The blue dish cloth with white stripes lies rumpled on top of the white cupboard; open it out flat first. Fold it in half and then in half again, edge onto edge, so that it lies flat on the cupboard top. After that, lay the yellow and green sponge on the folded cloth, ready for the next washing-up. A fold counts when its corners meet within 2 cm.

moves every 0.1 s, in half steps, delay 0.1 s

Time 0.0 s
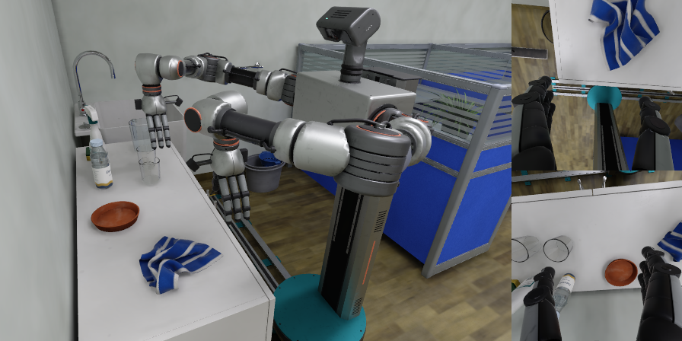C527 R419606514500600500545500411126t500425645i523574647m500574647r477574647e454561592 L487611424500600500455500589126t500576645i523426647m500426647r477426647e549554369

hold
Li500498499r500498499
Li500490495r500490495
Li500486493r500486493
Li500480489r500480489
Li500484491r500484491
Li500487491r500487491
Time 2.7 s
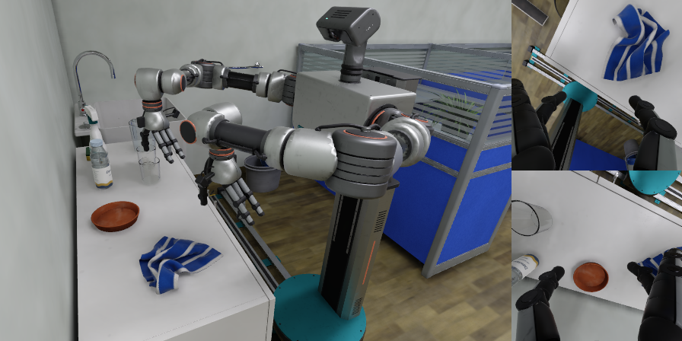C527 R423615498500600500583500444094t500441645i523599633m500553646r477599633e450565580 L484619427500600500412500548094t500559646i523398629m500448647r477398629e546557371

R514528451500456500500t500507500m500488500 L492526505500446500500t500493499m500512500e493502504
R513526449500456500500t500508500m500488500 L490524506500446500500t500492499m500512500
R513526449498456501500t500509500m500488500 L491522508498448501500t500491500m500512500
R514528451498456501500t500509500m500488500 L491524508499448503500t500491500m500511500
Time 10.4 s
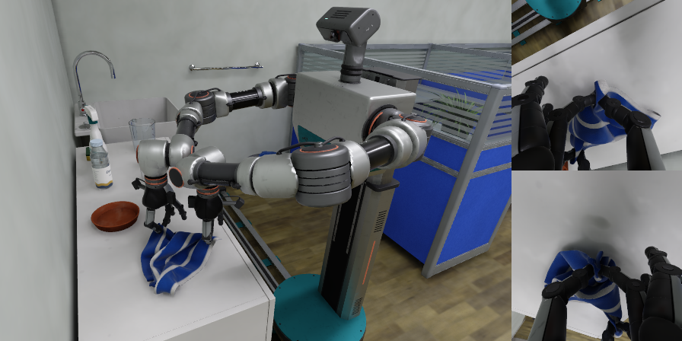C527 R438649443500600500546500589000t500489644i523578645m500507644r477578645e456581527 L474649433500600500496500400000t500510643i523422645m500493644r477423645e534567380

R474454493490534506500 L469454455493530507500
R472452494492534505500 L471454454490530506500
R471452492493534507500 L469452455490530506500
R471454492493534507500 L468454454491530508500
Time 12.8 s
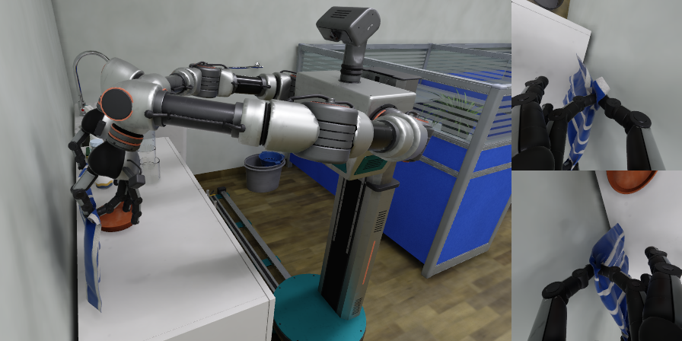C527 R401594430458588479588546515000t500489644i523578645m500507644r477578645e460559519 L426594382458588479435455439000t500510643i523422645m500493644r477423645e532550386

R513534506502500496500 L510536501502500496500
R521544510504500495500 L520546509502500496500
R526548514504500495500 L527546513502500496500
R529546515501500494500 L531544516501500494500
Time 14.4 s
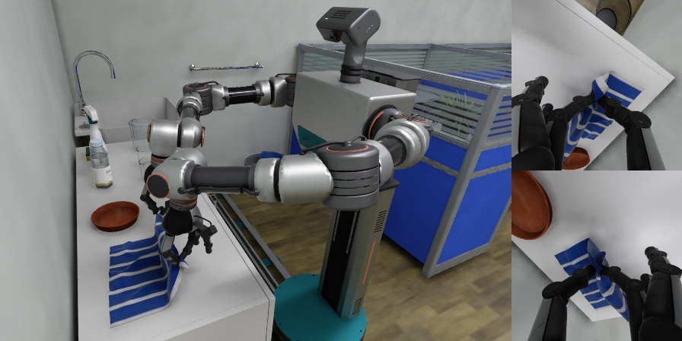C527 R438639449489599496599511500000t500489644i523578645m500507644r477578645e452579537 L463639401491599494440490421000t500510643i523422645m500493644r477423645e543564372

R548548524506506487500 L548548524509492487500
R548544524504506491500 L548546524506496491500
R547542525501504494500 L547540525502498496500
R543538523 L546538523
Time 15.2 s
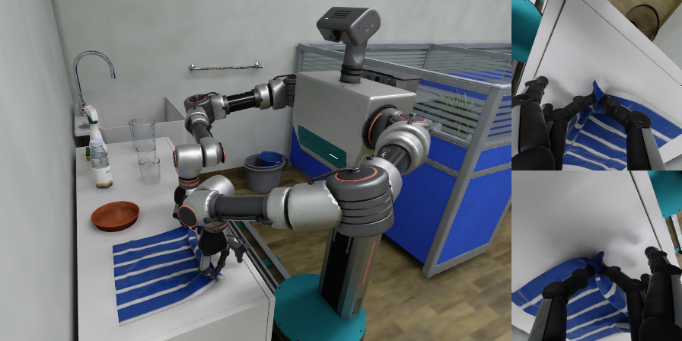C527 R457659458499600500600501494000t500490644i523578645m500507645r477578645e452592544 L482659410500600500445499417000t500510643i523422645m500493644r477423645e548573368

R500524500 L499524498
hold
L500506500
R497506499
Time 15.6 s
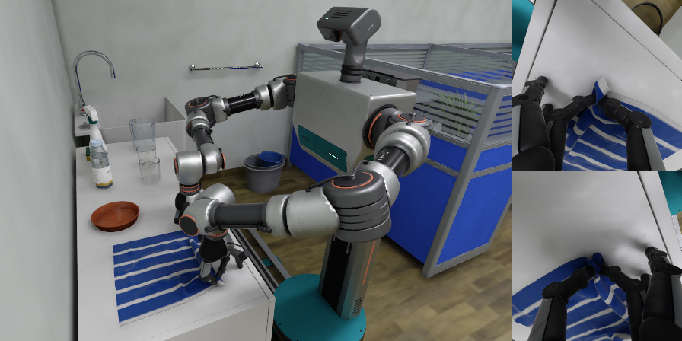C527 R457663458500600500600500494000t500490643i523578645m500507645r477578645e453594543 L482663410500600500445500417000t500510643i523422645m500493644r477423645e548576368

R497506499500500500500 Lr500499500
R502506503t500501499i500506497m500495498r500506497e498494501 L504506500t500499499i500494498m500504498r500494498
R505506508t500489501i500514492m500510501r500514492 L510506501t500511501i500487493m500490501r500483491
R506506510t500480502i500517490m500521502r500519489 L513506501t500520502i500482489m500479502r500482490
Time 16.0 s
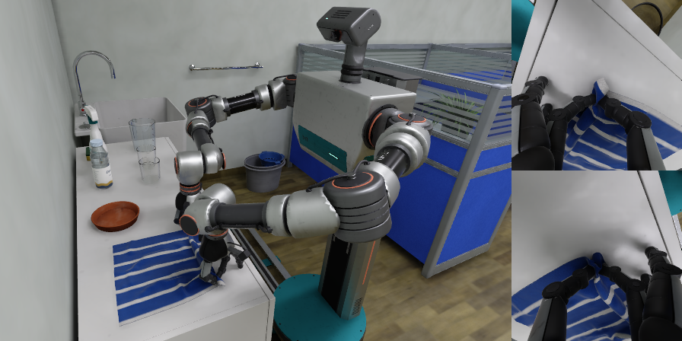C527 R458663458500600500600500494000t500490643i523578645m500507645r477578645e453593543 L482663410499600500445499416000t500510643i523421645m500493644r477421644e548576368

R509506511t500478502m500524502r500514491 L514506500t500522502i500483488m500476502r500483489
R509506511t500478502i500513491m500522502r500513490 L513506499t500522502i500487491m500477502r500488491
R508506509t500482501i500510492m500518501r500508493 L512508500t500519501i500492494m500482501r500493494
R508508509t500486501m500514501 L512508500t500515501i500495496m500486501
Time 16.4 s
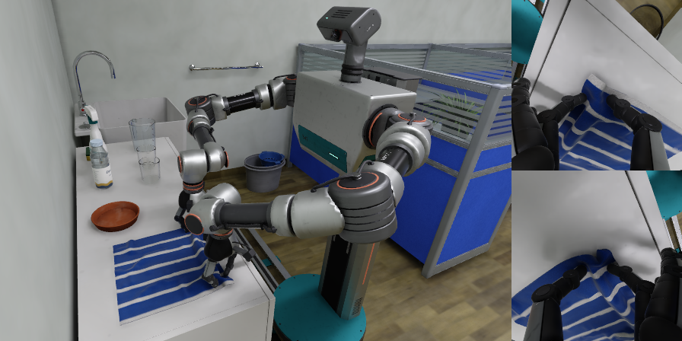C527 R460663461500600500600500494034t500473644i523595635m500526646r477596635e452593546 L485663411499600500445499417034t500526644i523402633m500475645r477401633e550575367

R508508509t500490500 L513508499m500489502
R507508512t500501500m500499500 L513508499t500500501m500500501
R507508512t500509499i500500499m500490499r500497503 L513508499t500491499i500501500m500510499r500502501
R509506511t500514498i500497503m500484497r500494505 L515508498t500486498i500504503m500517497r500505505
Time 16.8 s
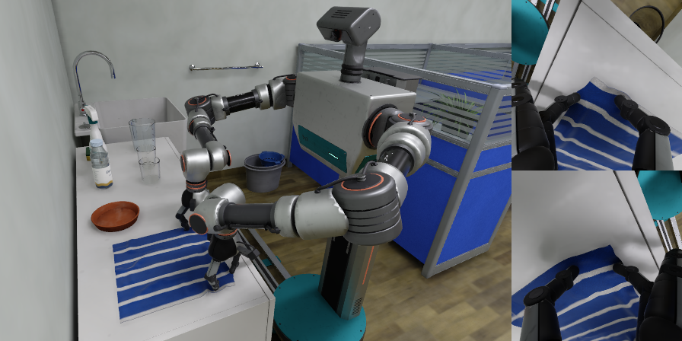C527 R461663463500600499600500494050t500464644i523600632m500532645r477602629e452594547 L488663411499600500445500417051t500536644i523400631m500468645r477398630e551575366

R509506511i500494504m500485497 L515508498i500506505r500508507
R508506509t500509499i500494504m500490498r500494505 L514506500t500490499i500506504r500507506
R509504511i500494504m500497501r500494505 L515506502i500504503m500503500r500506505
R509504511t500502501i500493504m500501502r500493505 L514504500t500497501m500499502
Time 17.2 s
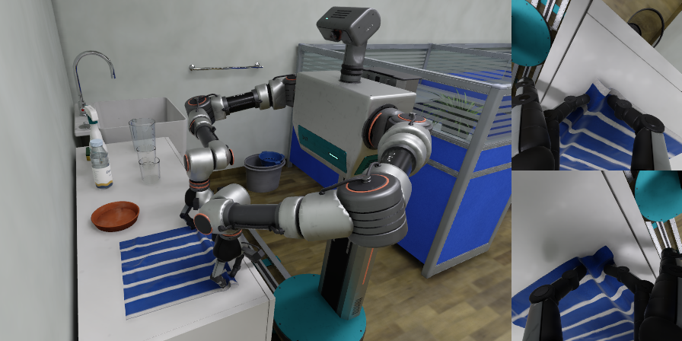C527 R463663465500600500600500494023t500476643i523593637m500517643r477596634e452594549 L491663411499600500445499417023t500524643i523407637m500483643r477405636e553575365

R508500509i500493504m500503502r500493505 L513502501t500500502i500503502m500497503r500502501
R504476507i500496502r500498501e499500503 L507476500i500498499r500498499e505480497
R499448503t500499501i500501499m500502501e493472504 L503448498i500496497r500497498
R489438498t500495502i500513491m500507502r500510492e492458498 L491440494t500504501i500490493m500495501r500491493
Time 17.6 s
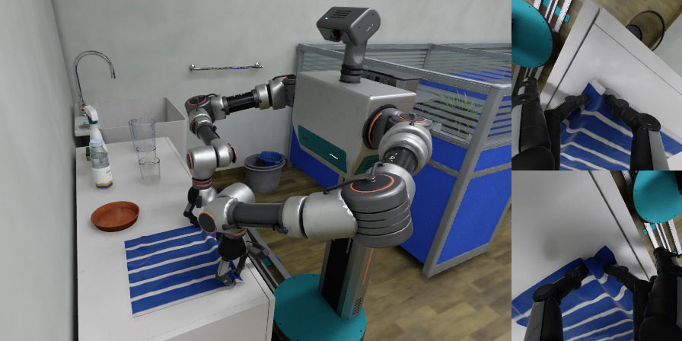C527 R465660467500600500600500494022t500478643i523586641m500518645r477590639e451592551 L493660411500600500445500417023t500522644i523410639m500481645r477409638e555571364

R480446494500498500500t500490502i500514491m500512502r500511491e494464494 L481446488500502500500t500509501m500489501
R469460489502486499500t500491501r500511491 L471460485499514498500t500509501i500494495
R462470484502470499500i500507494 L464470480499528498500i500496497r500496496
R454476484500464500500m500503500 L457476477502536499500t500504500
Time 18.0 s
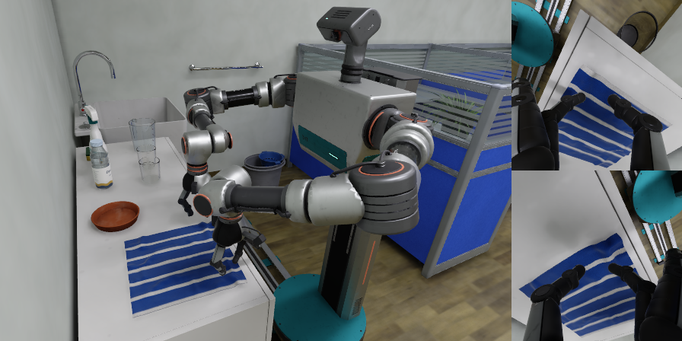C527 R461649465500600500600500499038t500472645i523599632m500527647r477599632e450586550 L490649409500600500441500419036t500528645i523403634m500474646r477404635e555567364

R449476483500464500500 L452478473500538500500i500496496
R445476480500464500500 L449478471498536501500i500497497r500497497
R442478480498464501500 L447478469500536500500r500496497
R449480483499468503500 L452482473500532500500
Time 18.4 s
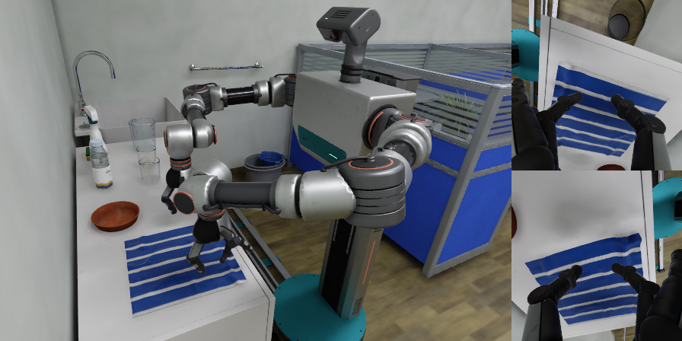C527 R450644461501600500596499527044t500469645i523602629m500530647r477602629e450582547 L479644403500600500421500439043t500531645i523399631m500471646r477404635e551567366

R458484486501474502500 L463484479498526501500i500499499
R476492492500486500500 L478490488499514503500r500496496
R493496497498496501500 Lr500496496
hold
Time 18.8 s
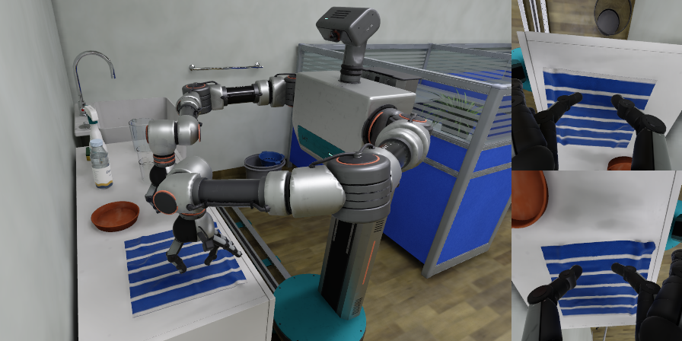C527 R441641458501600500589499545044t500469645i523602629m500530647r477602629e451580544 L471641398500600500411500455043t500531645i523398629m500470646r477401632e547567369

R500500500 Lr500497498
hold
Lr500496496
R500514500 L497512499500502500500
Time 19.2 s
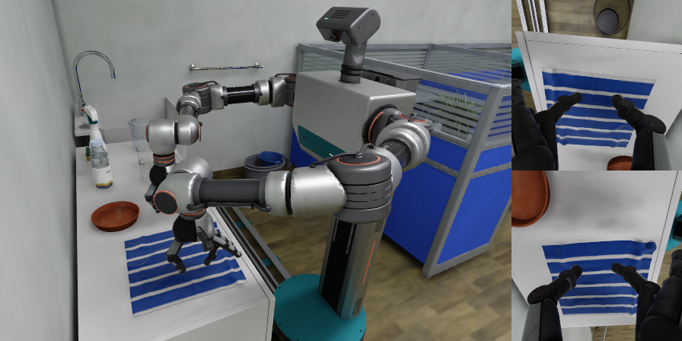C527 R441640458500600500589500545044t500469645i523602629m500530647r477602629e450580544 L471641398500600500411500455043t500531645i523398629m500470646r477400632e547567369

R503538501500504500500 L493538500500504500500r500498498
R506558501500506500500 L491560501500506500500
R504568502500506500500e503528498 L490568499500506500500
R503566501500504500500 L493564500500504500500
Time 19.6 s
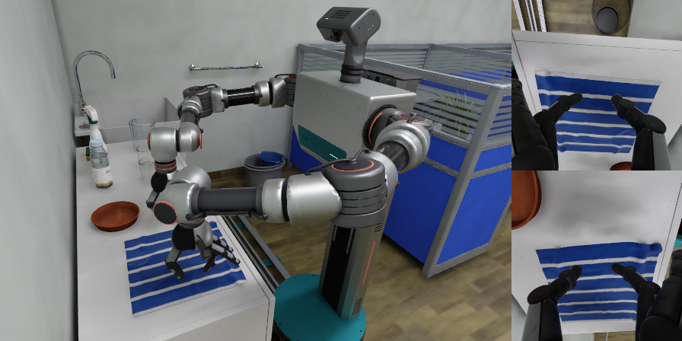C527 R441648458500600500590500543044t500469645i523602629m500530647r477602629e451584544 L470648398500600500409500458043t500531645i523398629m500470646r477397629e545571370

R503556501 L497556499
R501546502 L500546500
R501536502 L500534500
R501524502 L501524502
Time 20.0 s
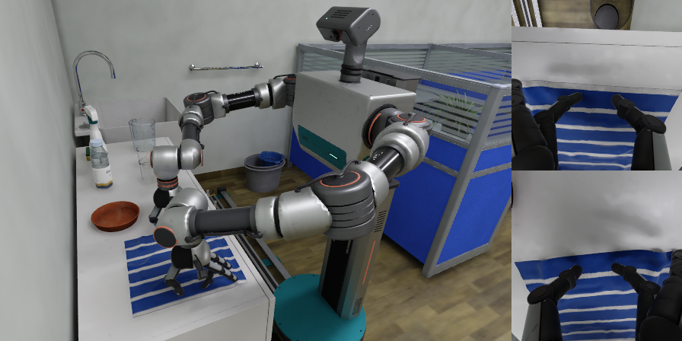C527 R442661459500600500591500541044t500469645i523602629m500530647r477602629e452590543 L469661398500600500409501459043t500531645i523398629m500470646r477397629e543578372

R500510500
L500510500
hold
Lm500498501
Rt500505500m500496500 Lt500495500m500503501
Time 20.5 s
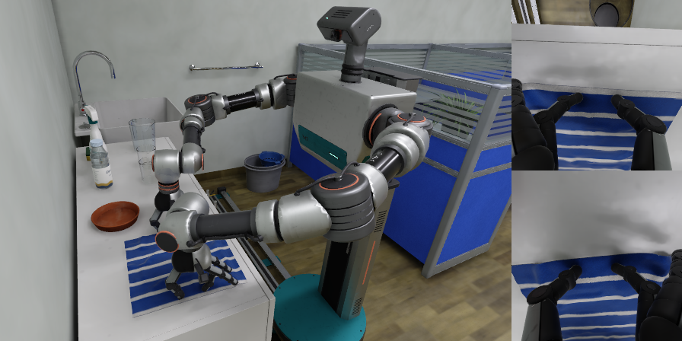C527 R442663459500600500591500541044t500468645i523602629m500530646r477602629e452591543 L469663398500600500409500459043t500531645i523398629m500471646r477397629e543579372

hold
Lm500504501
Rt500505500m500496500 Lt500495500m500504501
Rm500496501 Lt500495500m500504501
Rt500504500 Lm500504501
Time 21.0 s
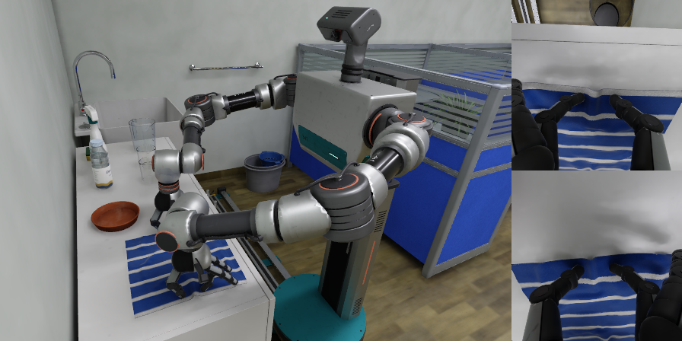C527 R442663459500600500591501541036t500472645i523602629m500526646r477602629e452591543 L469663399500600500409500459035t500527645i523398629m500474646r477397629e543579372

Rt500504500m500496501 Lt500495500m500504501
Rt500504500m500496500 Lt500495500m500504500
Rt500504500m500496500 Lt500495500m500504500
Rt500504500m500496500 Lt500495500m500504501
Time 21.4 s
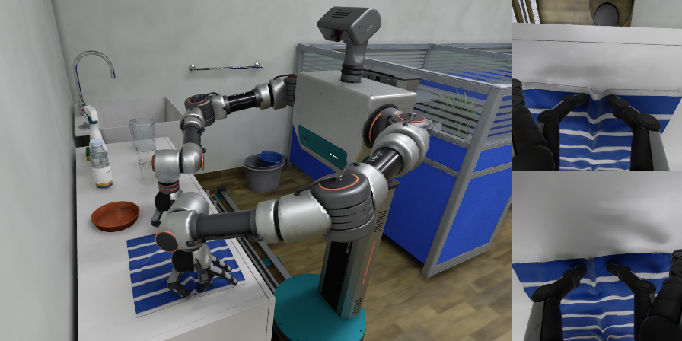C527 R442663459500600500591500541028t500476645i523602629m500522646r477602629e452591543 L469663399500600500409500459027t500523645i523398629m500479646r477397629e543579372

Rm500496501 Lt500495500
Rt500504501 Lt500495500m500503501
Rm500496501 Lt500495500m500504501
Rt500504500m500496500 Lt500495500m500504501
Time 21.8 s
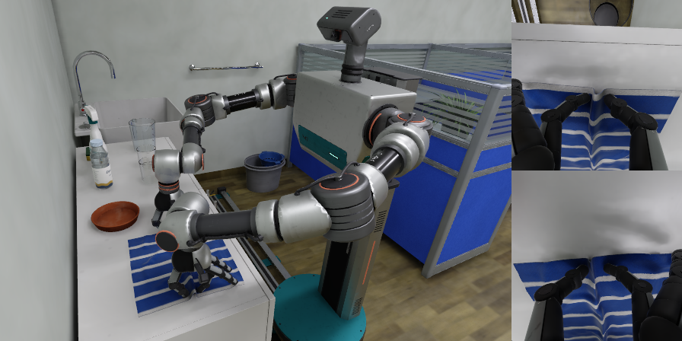C527 R442663459500600500591500541021t500479645i523602629m500517646r477602629e452591543 L469663399500600500409500459019t500520645i523398629m500483646r477397629e543579372

Rt500505500m500495500 Lt500495500m500504501
Rt500505500m500495500 Lt500495500m500504500
Lt500495500m500504500
Rt500504500m500496500 Lt500495500m500504501
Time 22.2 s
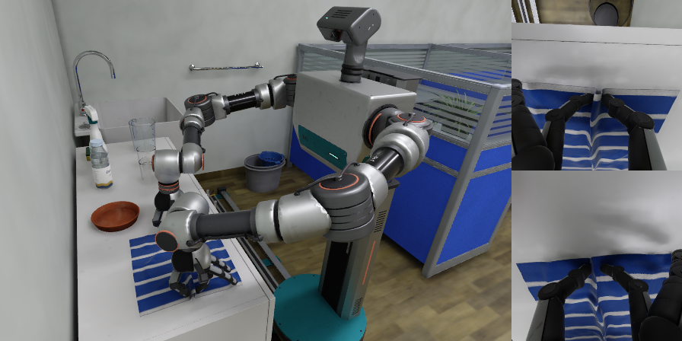C527 R442663459499600500591501541009t500484644i523602629m500511646r477602629e452591543 L469663399499600500409499459009t500516645i523398629m500489646r477397629e543579372

Rt500504500m500496500 Lt500495500m500504501
Rm500496501 Lt500495500m500504501
Rt500503501m500496501 Lt500495500m500504500
Rt500503501m500496501 Lt500494500m500505500
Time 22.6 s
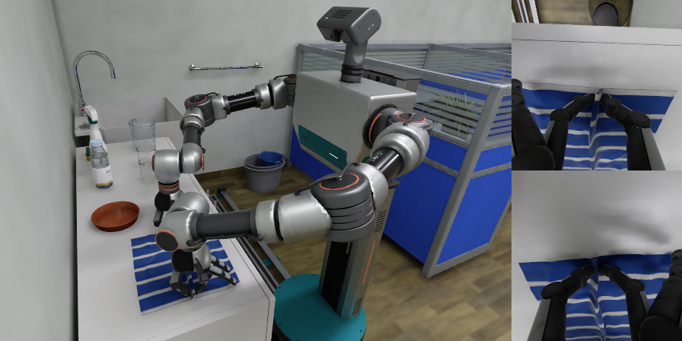C527 R442663459500600500591500541002t500487644i523602629m500508646r477602629e452591543 L469663399499600500409499459002t500512645i523398629m500493646r477397629e543579372

Rt500504501m500496501 Lm500505500
Rt500505500m500495500 Lt500493499
Rt500504498i500499501m500493497r500499501 Lt500495498m500505498r500501501
Rt500509496i500497503m500486494r500497503 Lt500490496i500504503m500512495r500504504
Rt500513494i500494505m500481490r500494505 Lt500486494i500506505m500518491r500506505
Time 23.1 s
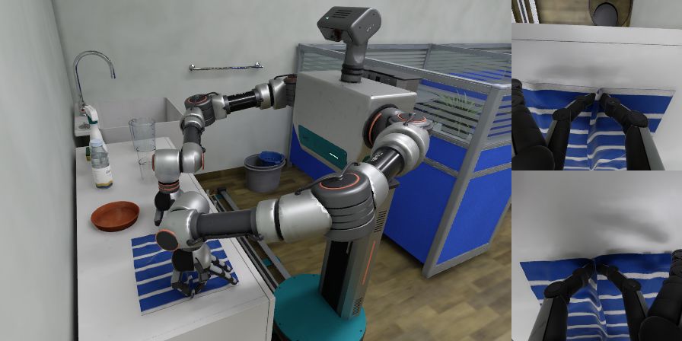C527 R442662459500600500591500541000t500488646i523602629m500506648r477602629e452591543 L469662399499600500409499459000t500512646i523398629m500494648r477397629e543579372

Ri500494505r500494505 Lt500485494i500506505m500519491r500506505
Ri500494505r500494505 Li500506505r500506505
Ri500494505r500494505 Li500506505r500506505
Ri500493505r500493505 Li500507505r500507505
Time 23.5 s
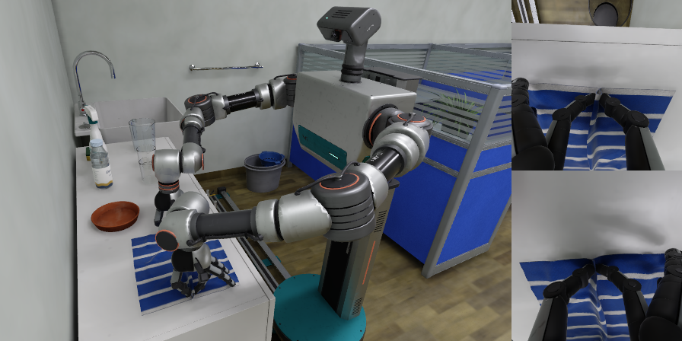C527 R442662459500600500591501541000t500488645i523596635m500506647r477596635e452591543 L469662399499600500409499459000t500511646i523404635m500494647r477404635e543579372

Ri500493504r500493504 Li500507504r500507505
R498504501i500493504r500493504 L502504499i500507504r500504503
R498488501i500493504r500493504 L502490499i500507504r500505503
R497472499i500493504r500493504 L499474498i500507504r500503502
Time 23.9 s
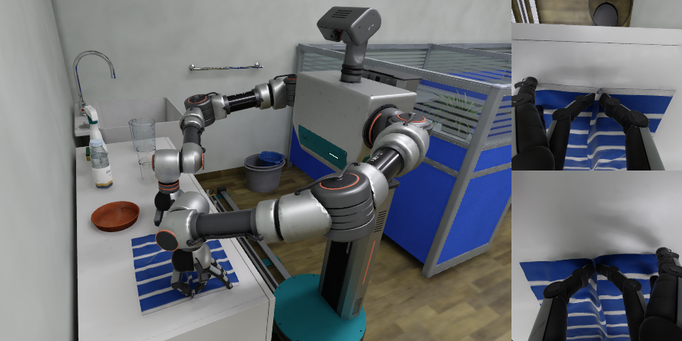C527 R442662459500600500591500541000t500488645i523588639m500506647r477588640e452591543 L469662399500600500409499459000t500511646i523412639m500494647r477410639e543579372

R500464500i500493504r500493504 L500464500i500507504r500501500
R503470501i500493503r500494503 L503470501i500507503r500501501
Rr500495502 L500486500
Lr500503502
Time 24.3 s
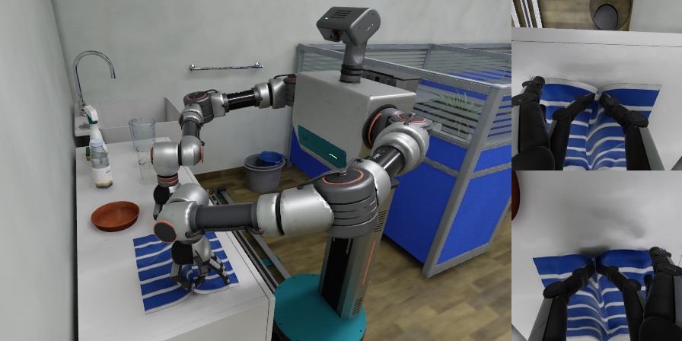C527 R442656459500600500591500541000t500488645i523581644m500506647r477581644e452588544 L469656398500600500409500459000t500511646i523419644m500494647r477413641e544575371

Ri500499501 Lr500499499
hold
Lr500498499
Lr500502501
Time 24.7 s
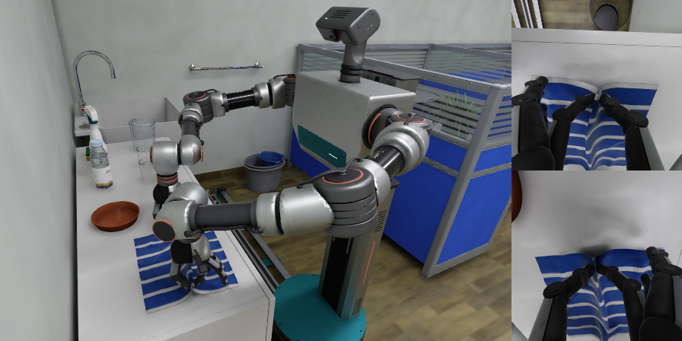C527 R442656459500600500591500541000t500488645i523578645m500506647r477578645e452588543 L469656398500600500409500459000t500511646i523422645m500494647r477414642e544575371

hold
Lr500501500
Lr500501500
Lr500502501
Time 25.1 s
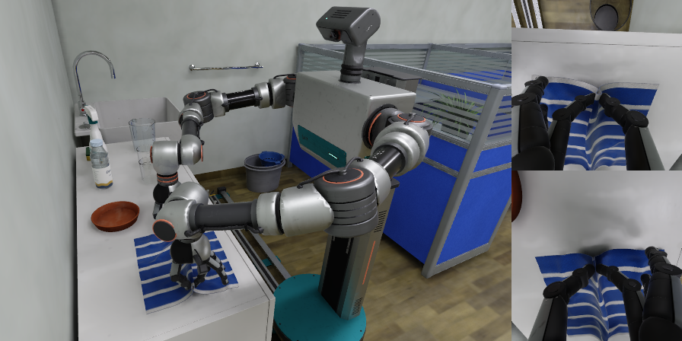C527 R442656459500600500591500541000t500488645i523578645m500506647r477578645e452588543 L469656398500600500409500459000t500511646i523422645m500494647r477415642e544575371

Lr500504502
Lr500504502
L500500500
Lr500503501
hold
Lr500502501
Lr500502501
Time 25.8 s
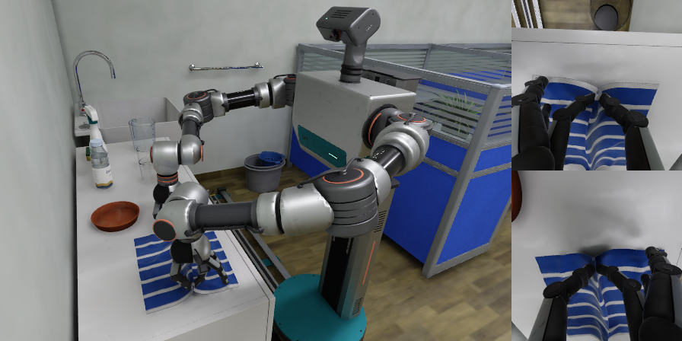C527 R442656459500600500591500541000t500488645i523578645m500506647r477578645e452588543 L469656398500600500409500459000t500511646i523422645m500494647r477421645e544575371

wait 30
R497494499 L497496499
R481474493 L480474491e488482507
R463450483 L463450483
R454438480 L454436480
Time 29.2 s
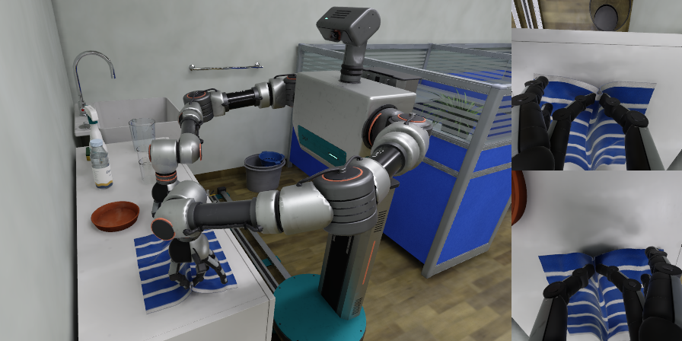C527 R440653458500600500591500541000t500488645i523578645m500506647r477578645e451587543 L467654397500600500409500459000t500511646i523422645m500494647r477422645e543574372

R451434479e504458469 L454434480
R458438482e504458469 L459440484
R467444485 L464446485
R473448487 L473448487
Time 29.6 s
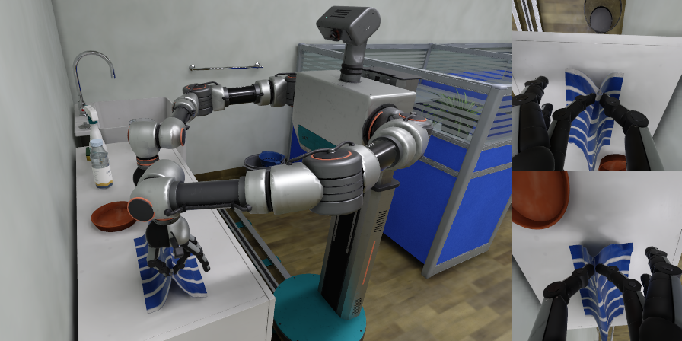C527 R430639454501600500591499541000t500488645i523578645m500506647r477578645e452578536 L457639393500600500409500459000t500511646i523422645m500494647r477422645e537568377

R475448487 L475446490
R479452490 L477452491
R484460494 L483462492
R494480499 L496482498
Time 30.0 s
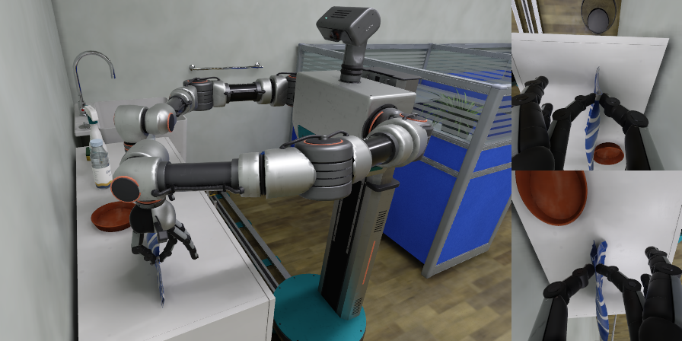C527 R424628451501600500591499541000t500488645i523578645m500506647r477578645e454573532 L451628391500600500409500459000t500511646i523422645m500494647r477422645e533564381

R508504505 L509504504
R520524509 L520524509
R526536512 L526536512
R533538515 L533538515
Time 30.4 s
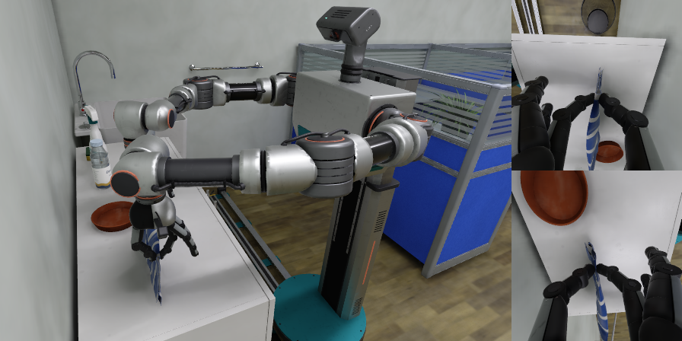C527 R426629452500600500591500541000t500488645i523578645m500506647r477578645e453574534 L453629392500600500409500459000t500511646i523422645m500494647r477422645e536564378

R537536517e491514527 L537534517
R547532522 L548530519
R557528526 L557530523
R559532526 L559532526
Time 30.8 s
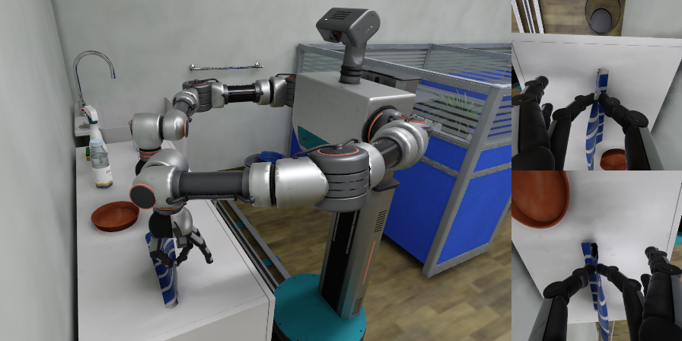C527 R434636455500600500591500541000t500488645i523578645m500506647r477578645e451577540 L461636395500600500409500459000t500511646i523422645m500494647r477422645e541566374

R557540526 L557540526
R554550522 L553548523
R552554522 L553554523e521516484
R550554523 L551554520e521514484
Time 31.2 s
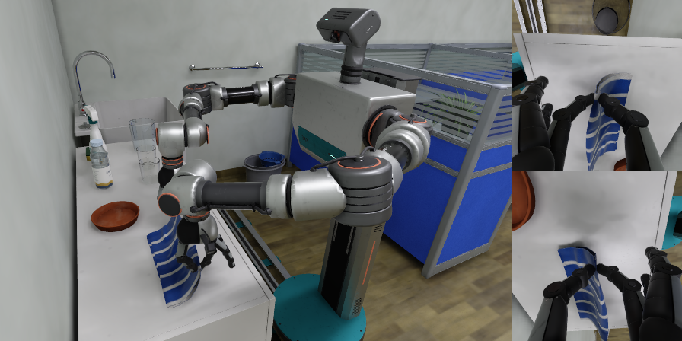C527 R448646462500600500591500541000t500488645i523578645m500506647r477578645e450584548 L475646401500600500409500459000t500511646i523422645m500494647r477422645e549569367

R547550522 L549550521e518516487
R546544520 L547544522
R545540519 L543538520
R540532518 L538530516
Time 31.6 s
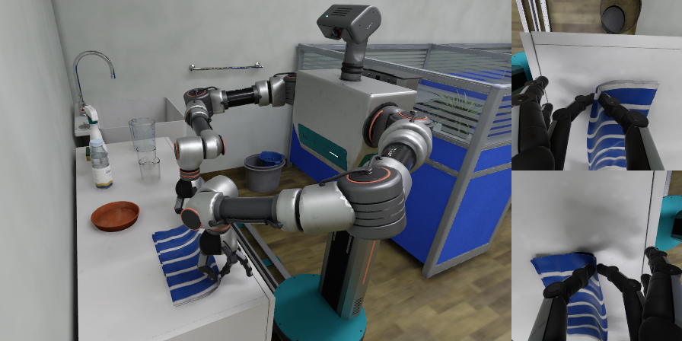C527 R458656466500600500591500541000t500488645i523578645m500506647r477578645e451588551 L485656406500600500409500459000t500511646i523422645m500494647r477422645e553572365

R533526515 L533526515
R518514510 L520514509
hold
R500500500
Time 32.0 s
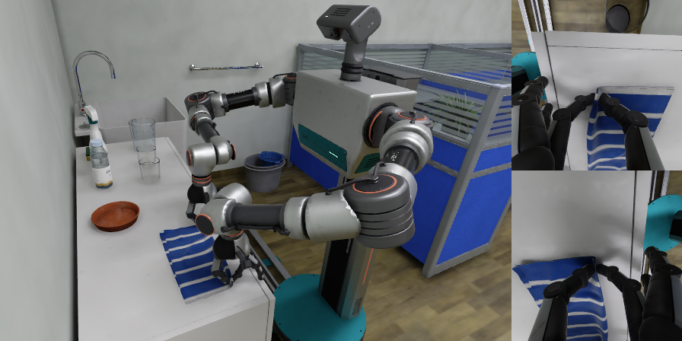C527 R465661469500600500591500541000t500488645i523578645m500506647r477578645e451592553 L492661409500600500409500459000t500511646i523422645m500494647r477422645e555574364

hold
L500500500
Rt500508496i500504498m500487493r500504498 L500500500t500491495i500496499m500513493r500496498
Rt500495499i500513493m500504498r500512494 Lt500505498i500489494m500496498r500486492
R499498498t500483500i500514492m500520500r500521488 Lt500517499i500482490m500480500r500481488
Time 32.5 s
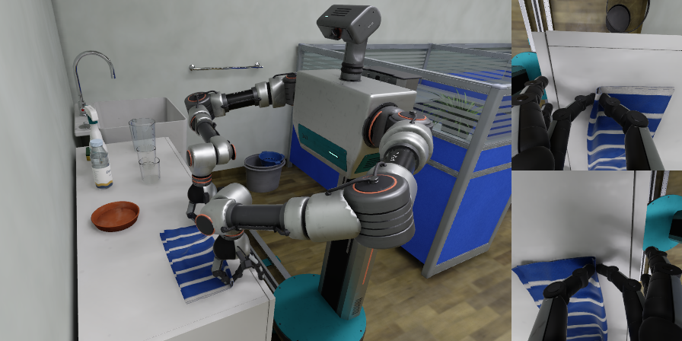C527 R465661469500600500591500541000t500488645i523578645m500506647r477578645e451592553 L492661409500600500409500459000t500511646i523422644m500494647r477422645e555574364

Rt500480500i500520486m500525500r500517489 Lt500521499i500483489m500476500r500485491
R500500500t500482500i500513491r500513491 Li500487491m500478501r500487491
Rt500490500i500511492m500512500r500506495 Li500491492m500489500r500492494
Rm500504500r500507494 Lt500504500i500494495r500494495
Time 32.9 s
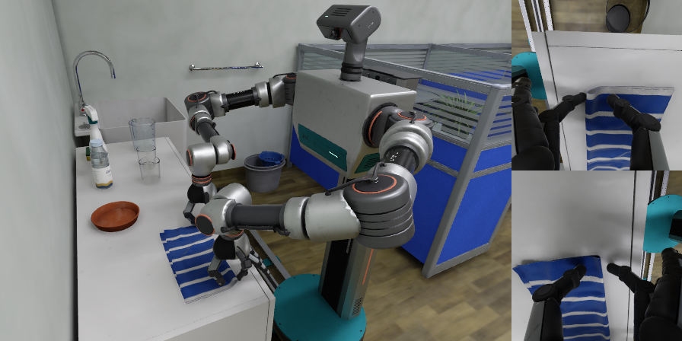C527 R465661469500600500591500541036t500473645i523597633m500526647r477597634e451591553 L492661409500600500409500459035t500527645i523403634m500474647r477403634e555574364

Ri500502498r500504496
Rr500502498 L500498500
R500498500i500501499
Ri500503497r500501499 L500498500
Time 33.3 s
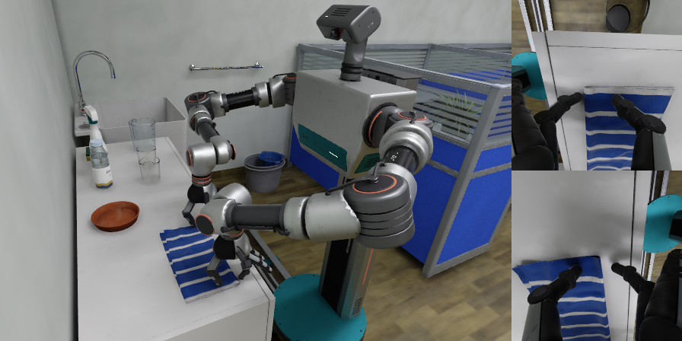C527 R465661469500600500591500541044t500468645i523600631m500530647r477602630e451591553 L492661409500600500409500459044t500531645i523397629m500470647r477398629e555574364

R500498500 L500498500
R500498500i500503497
R500498500 L500498500
R500482500500506500500i500503497 L500482500500506500500
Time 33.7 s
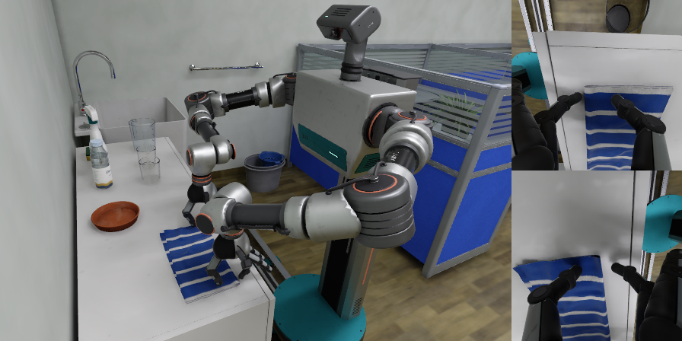C527 R465661469500600500591500541044t500468645i523601631m500530647r477602629e451591553 L492661409500600500409500459043t500531645i523397629m500470647r477398629e555574364

R502462499500514500500 L497462499500514500500
R504458495500514500500 L491456501500514500500
R505464490500512500500 L482464502500512500500
R505474490500518500500 L478476502500518500500
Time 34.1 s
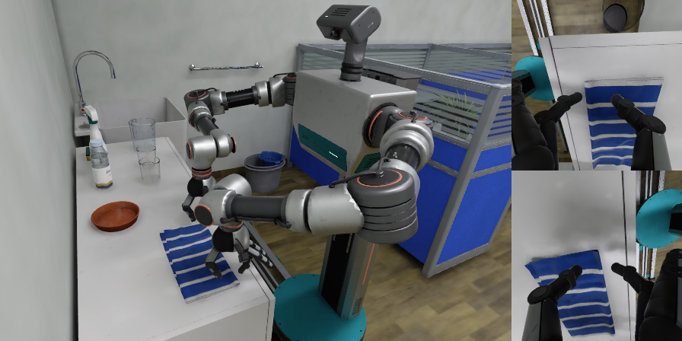C527 R465654468500600500594500534044t500468645i523600631m500530647r477603629e450588553 L491654409500600500406500466044t500531645i523397629m500470647r477398629e556571363

R505484490498526501500 L477484501502528499500
R505486490498532501500 L478486500502532499500
R507486489498534501500 L478488502502534499500
R509488487498536501500 L473488503502534499500
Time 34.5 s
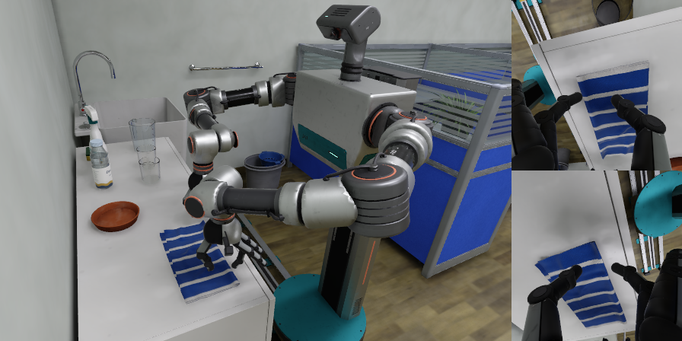C527 R466650466499600499599501516044t500468645i523600631m500530647r477603629e450587551 L486650409501600501401501485044t500531645i523397629m500470647r477398629e553570365

R508488486497536499500 L471486502503534498500
R506488484496534500500 L471486502504534500500
R509488485497534502500 L468488501503534501500
R511488484498534501500 L469488503502534499500
